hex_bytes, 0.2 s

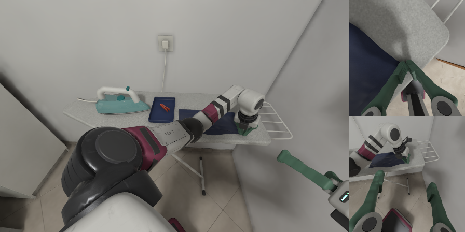R 298 290 127, 8 55 83, 90 31 -30, 100. L 324 488 387, 25 96 8, 79 -15 -59, 0. Camera 1386, 0 70 71, 100 0 0

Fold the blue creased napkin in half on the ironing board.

800800800800800800000832827712800800800FFF
